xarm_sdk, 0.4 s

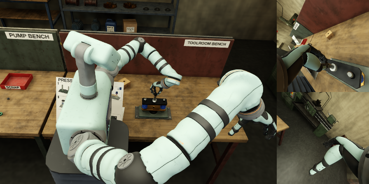R 507 -241 616, 0 0 -100, 100 0 0, 81, tips 13 -10 103, 18 89 104, 3 90 105. L 327 391 185, -4 0 -100, 82 -57 -3, 8, tips 13 -28 104, 17 -46 105, 3 -52 105. Base. Camera 176 -603 1083, 3 74 -67, 100 0 4
right.set_servo_cartesian([507.4, -240.9, 615.7, 179.9, -0.1, 90.0])
right.set_gripper_position(850)
right.move_thumb(12.6, -10.3, 103.3)
right.move_index(17.8, 89.0, 104.3)
right.move_middle(3.4, 89.6, 105.3)
left.set_servo_cartesian([327.0, 391.3, 185.2, -178.0, 1.4, 55.1])
left.set_gripper_position(89)
left.move_thumb(13.1, -28.3, 104.4)
left.move_index(17.4, -46.3, 104.8)
left.move_middle(2.7, -52.3, 105.3)
base.move(0.0, 0.0, 0.0)

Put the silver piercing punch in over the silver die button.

right.set_servo_cartesian([507.5, -240.9, 615.7, 179.9, -0.1, 90.0])
left.set_servo_cartesian([327.1, 390.7, 179.2, -178.0, 1.4, 55.2])
left.set_gripper_position(0)
left.move_thumb(14.2, -41.4, 100.3)
left.move_index(17.2, -42.2, 103.5)
left.move_middle(3.7, -42.9, 101.3)
